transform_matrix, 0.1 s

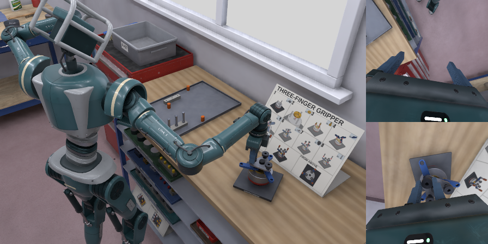R 207 -665 138, 0 0 -100, 100 3 0, 27. L 330 249 297, 0 0 -100, -42 91 0, 110. Base. Camera -762 -862 1023, 71 37 -60, 45 -89 -1
right matrix: -0.027 1.000 0.001 0.207 1.000 0.027 -0.002 -0.665 -0.002 0.001 -1.000 0.138; gripper: 0.027
left matrix: -0.907 -0.422 0.004 0.330 -0.422 0.907 0.000 0.249 -0.003 -0.002 -1.000 0.297; gripper: 0.110
base: 0.000 0.000 0.000

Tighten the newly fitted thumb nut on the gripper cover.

right matrix: 0.021 1.000 0.001 0.207 1.000 -0.021 -0.002 -0.665 -0.002 0.001 -1.000 0.138; gripper: 0.017
